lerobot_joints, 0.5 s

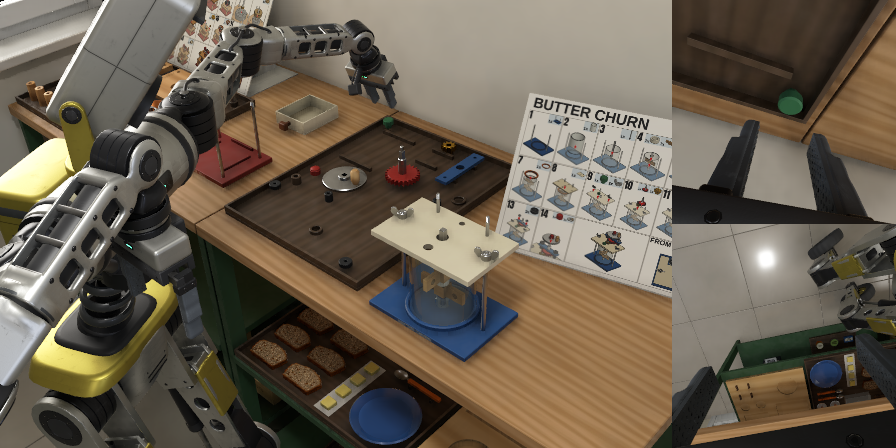R joints 118 57 -71 130 -48 110 -162, 250 -198 332, 0 0 -100, -91 41 0, 110. L joints 87 103 -101 53 89 -56 25, 192 831 95, 13 40 -91, -95 31 0, 40. Torso joints 435. Base. Camera 756 -806 970, -33 75 -58, 93 35 -7
{"right_j1.pos": 118.2, "right_j2.pos": 56.6, "right_j3.pos": -70.8, "right_j4.pos": 129.7, "right_j5.pos": -48.4, "right_j6.pos": 110.2, "right_j7.pos": -162.4, "right_grip.pos": 100, "left_j1.pos": 86.9, "left_j2.pos": 103.0, "left_j3.pos": -101.5, "left_j4.pos": 53.1, "left_j5.pos": 89.0, "left_j6.pos": -56.2, "left_j7.pos": 25.1, "left_grip.pos": 36, "t1.pos": 434.9, "forward.pos": 0.0, "left.pos": 0.0, "turn_left.pos": 0.0}

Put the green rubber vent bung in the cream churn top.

{"right_j1.pos": 118.2, "right_j2.pos": 56.6, "right_j3.pos": -70.8, "right_j4.pos": 129.7, "right_j5.pos": -48.4, "right_j6.pos": 110.2, "right_j7.pos": -162.4, "right_grip.pos": 100, "left_j1.pos": 86.7, "left_j2.pos": 97.0, "left_j3.pos": -113.9, "left_j4.pos": 43.3, "left_j5.pos": 102.5, "left_j6.pos": -48.3, "left_j7.pos": 19.0, "left_grip.pos": 36, "t1.pos": 434.9, "forward.pos": 0.0, "left.pos": 0.0, "turn_left.pos": 0.0}
